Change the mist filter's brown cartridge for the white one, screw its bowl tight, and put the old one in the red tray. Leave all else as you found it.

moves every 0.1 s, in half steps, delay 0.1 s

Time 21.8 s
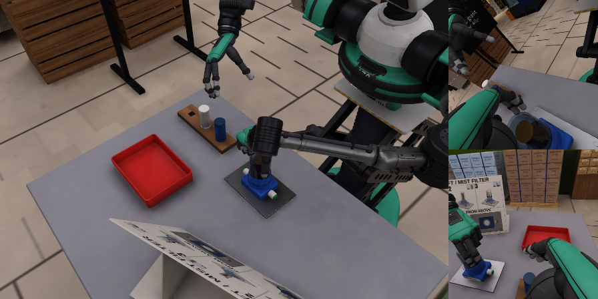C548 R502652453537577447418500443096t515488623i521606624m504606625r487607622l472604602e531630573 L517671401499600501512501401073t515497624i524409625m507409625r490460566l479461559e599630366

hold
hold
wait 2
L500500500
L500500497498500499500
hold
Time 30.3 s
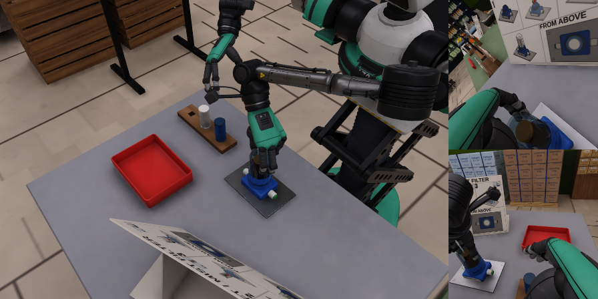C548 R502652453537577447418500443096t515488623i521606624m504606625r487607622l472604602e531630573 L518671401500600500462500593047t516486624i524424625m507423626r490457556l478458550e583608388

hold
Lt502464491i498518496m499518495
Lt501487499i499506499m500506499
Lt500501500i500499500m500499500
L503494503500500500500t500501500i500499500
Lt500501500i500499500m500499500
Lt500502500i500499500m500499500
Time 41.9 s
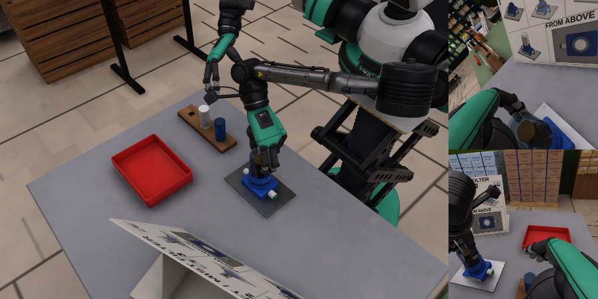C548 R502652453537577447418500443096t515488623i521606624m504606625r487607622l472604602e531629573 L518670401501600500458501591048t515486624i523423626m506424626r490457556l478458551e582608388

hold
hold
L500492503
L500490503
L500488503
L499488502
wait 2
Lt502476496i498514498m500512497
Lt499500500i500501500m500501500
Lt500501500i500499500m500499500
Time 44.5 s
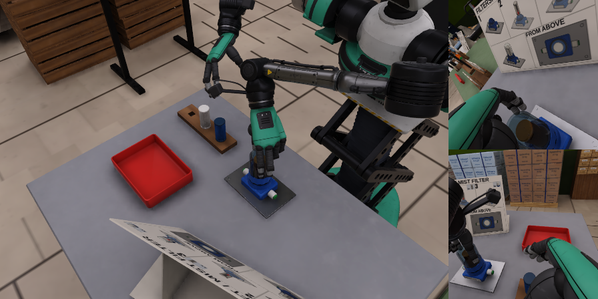C548 R502652453537576447418500443096t515488623i521606624m504606625r487607622l472604602e531630573 L518670401500600500490500599073t515497624i523409625m506409625r490459565l479461559e587605384

L501494498500596500500e564488442
L504498501500596500500
L503498503502596501500e570506442
L500498503502596501500
L500500500502596501500
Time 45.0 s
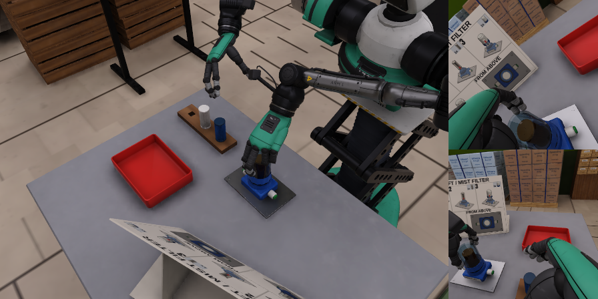C548 R502652453537576447418500443096t515488623i521606624m504606625r487607622l472604602e531630573 L518670401501600500571500571073t515497624i523409625m506409625r490460566l479461559e604603370

L500504500503596500500e557534457
L497500497502594501500
L497500497502590501500
L500502497503588500500
L498500499503588500500e498562485
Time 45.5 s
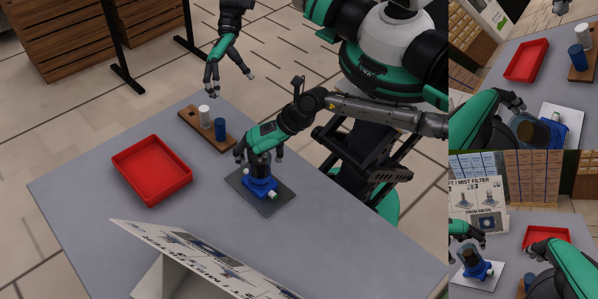C548 R502652453537577447418500443096t515488623i521606624m504606625r487607622l472604602e531629573 L518670401500600499600499491073t515497624i523409625m506409625r490460566l479461559e617611360

L498500499503588500500
L498502499501590498500
L499496502503596500500
L500500503501598498500
L500500503501592498500e432522538
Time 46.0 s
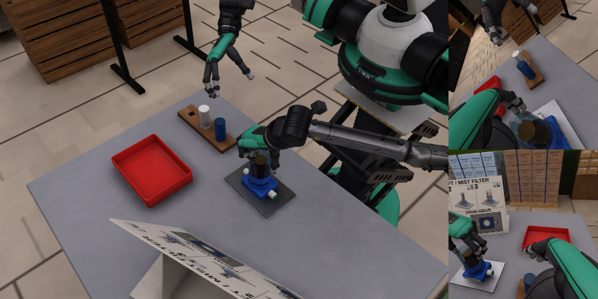C548 R502652453537577447418500443096t515488623i521606624m504606625r487607622l472604602e530630573 L517670401500600499560499420073t515497624i523409625m506409625r490460566l479461559e610626359

L500500503501570498500
L499500504501546498500
L500502503501522498500
L500500500500508500500
hold
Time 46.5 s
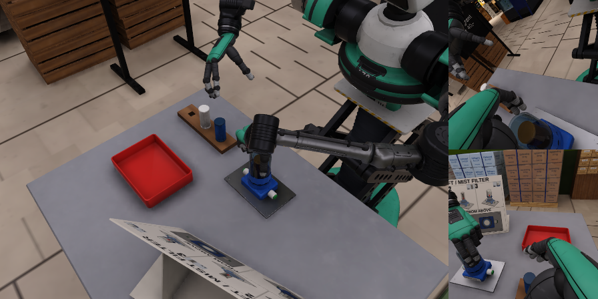C548 R502652453537577447418500443096t515488623i521606624m504606625r487607622l472604602e531630573 L517670402500600500509501400073t515497624i523409625m506409625r490460566l479461559e598630366

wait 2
Lm500501500
Lt500495500i500505500m500505500
hold
Lm500505500
Lt500496500i500505500m500505500
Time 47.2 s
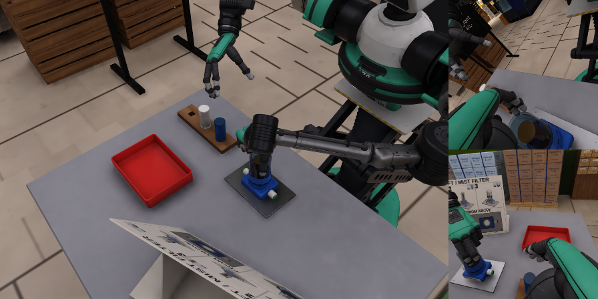C548 R502652453537577447418500443096t515488623i521606624m504606625r487607622l472604602e531630573 L517670401500600500509500400066t515494624i523413625m506413625r490460566l479461559e597630367

Lt500496500i500505500m500505500
Lt500496500i500505500m500505500
Lt500496500i500505500m500505500
Lt500501500i500505500m500505500
L502498501i500505500m500505500
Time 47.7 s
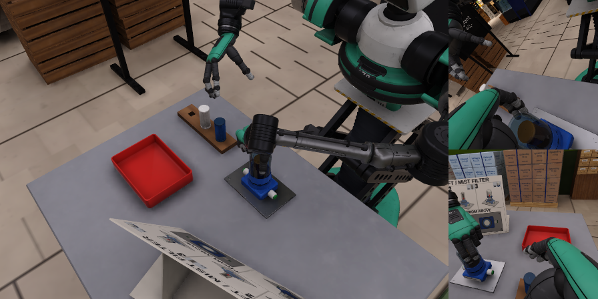C548 R502652453537577447418500443096t515488623i521606624m504606625r487607622l472604602e531630573 L517670401500600500509500400055t515490624i523420625m506420625r490460566l479461559e598630367

Li500505500m500505500
Li501500500m500505500
Lt500488499i500504499m500504499
Lt502470495i499512497m500511496r500500498l500499498
Lt504455488i498521495m499519493r500500497l500500497
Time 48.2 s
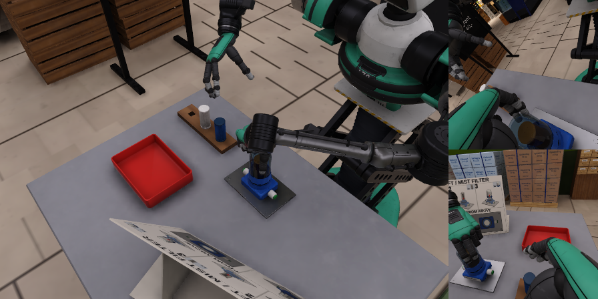C548 R502652453537577447418500443096t515488623i521606624m504606625r487607622l472604602e531630573 L517670402500600500509500400051t515490624i524424625m506425626r490460566l479461559e598630366

Lt504455486i498522494m499521492l501500497
Lt505454486i497525494m499523492r500500497l501500497
Lr500500497
Lt505454485l500500498
Lr500500497l500500498
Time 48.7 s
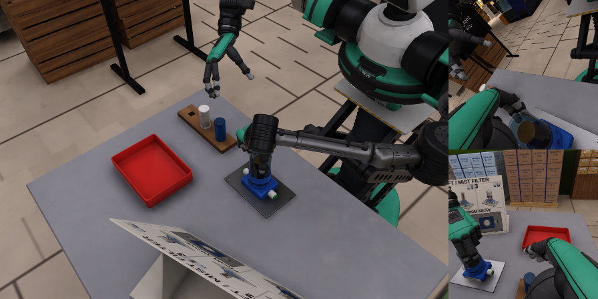C548 R502652453537577447418500443096t515488623i521606624m504606625r487607622l472604602e531630573 L517670402500600500509500400048t514488624i523425625m505426625r490460561l480461555e598630366

L500498500500494500500
L500498500500486500500r500499497l500499498
L500498500500478500500
L500498500500470500500
L500498500500464500500r499499499l500499499e531490480
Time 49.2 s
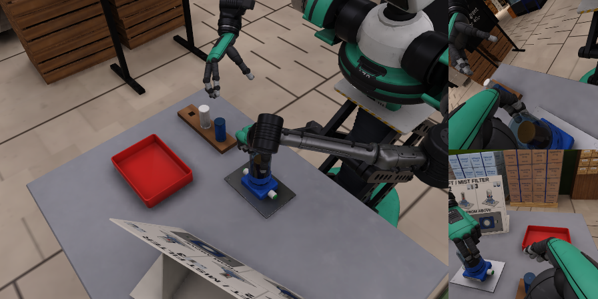C548 R502652453537577447418500443096t515488623i521606624m504606625r487607622l472604602e531630573 L517670401500600500520500402047t515488624i523425625m505426625r490459558l479460552e600629365

L501498498500462500500
L501498498500462500500
L501498498500462500500r500499499l500499499
L503498500500462500500
L503498500500462500500
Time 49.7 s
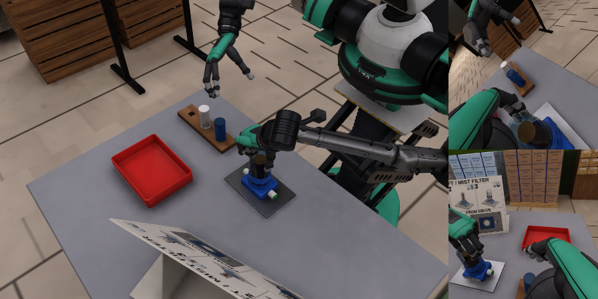C548 R502652453537577447418500443096t515488623i521606624m504606625r487607622l472604602e530630573 L517670401500600500553500415047t514488624i523425626m505425625r490458557l478459551e607628361

L500498500499462502500e526480491
L500498500499462502500
L501498498500462500500
L500498500500462500500
L500498500500462500500
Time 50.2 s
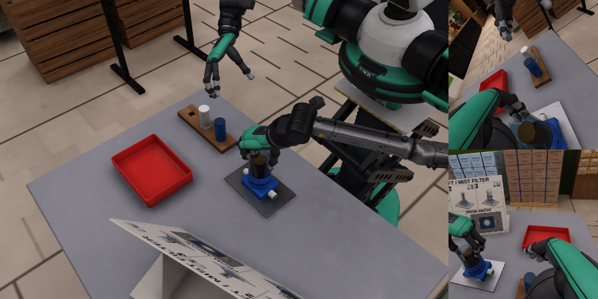C548 R502652453537577447418500443096t515488623i521606624m504606625r487607622l472604602e531630573 L517670401500600500579500438047t514487624i523425626m505425625r490458556l478458551e614624358

L502498501500462500500e514472499
L502498501500462500500
L502496501500462500500
L500498500500462500500
L500498500500462500500
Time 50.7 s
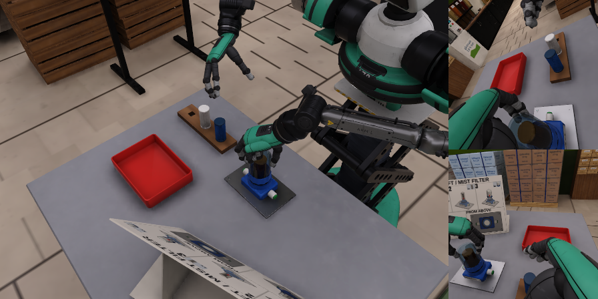C548 R502652453537577447418500443096t515488623i521606624m504606625r487607622l472604602e531630573 L517670401500600500595500469047t514487624i523425626m505425625r490458556l478458551e617618358

L502498501498462499500
L503500503498462499500e495476509
L503500503500462500500
L503498503500462500500
L503498503498462499500
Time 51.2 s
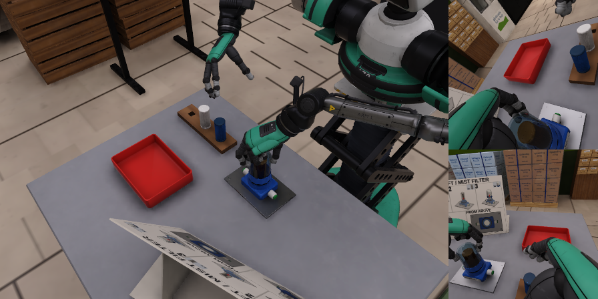C548 R502652453537577447418500443096t515488623i521606624m504606625r487607622l472604602e531629573 L517670401499600500600501504047t513487624i523425626m505425625r490458556l478458551e616612360

L503498503498464499500
L503498503500464500500e482482514
L503496503500462500500
L503496503498462499500
L503496503498462499500
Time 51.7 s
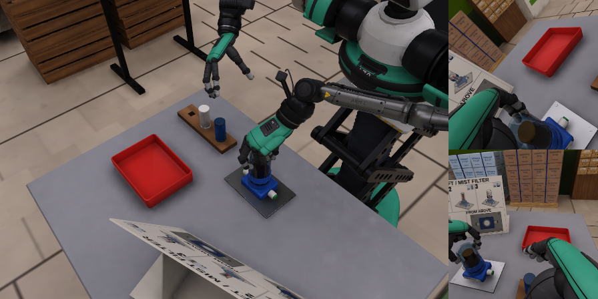C548 R502652453537577447418500443096t515488623i521606624m504606625r487607622l472604602e531629573 L518670401499600500593501537047t513487624i523424626m505425626r490458556l478458551e612608363

L503496503501462498500e474486520
L503496503501462498500
L503496503498462499500t507454485i498525493m500523491r500499499
L502496501498462499500
L502494501501462498500
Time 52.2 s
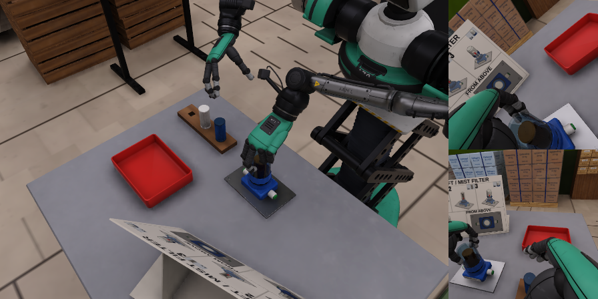C548 R502652453537577447418500443096t515488623i521606624m504606625r487607622l472604602e531629573 L518670400500600499575501566047t514487624i524425626m505425625r490458556l478458551e606606367

L500494503501462498500e472488526
L502494504498462499500
L502494504498462499500
L499494504501462498500
L499494504501462498500
